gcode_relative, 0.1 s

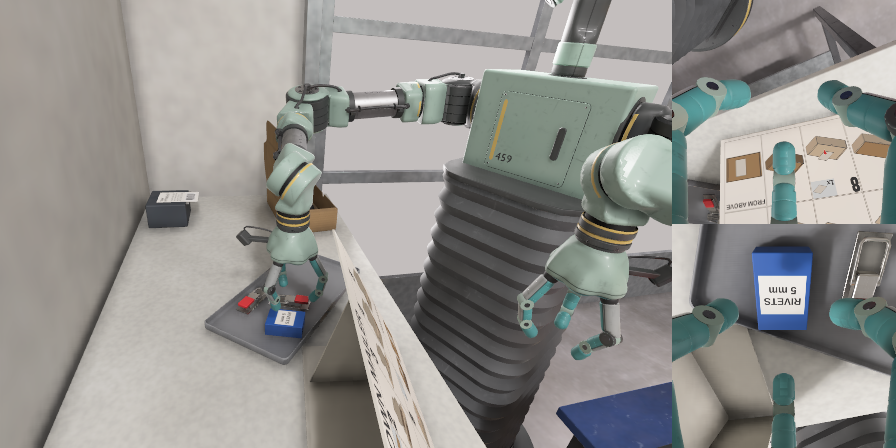R 541 -194 95, 0 0 -100, -96 -27 0, 69, tips 0 -42 147, 37 22 147, -37 21 147. L 367 212 201, 0 -1 -100, 35 94 -1, 52, tips 0 34 147, 30 -17 147, -30 -17 147. Base. Camera 895 287 549, -62 -65 -44, -75 66 8

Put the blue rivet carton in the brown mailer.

T1 G91 G1 X0.2 Y-0.1 Z-11.1 A0.1 B-0.3 C0.4 S69.0
T2 G91 G1 X0.0 Y0.0 Z0.0 A0.0 B0.0 C0.0 S53.0
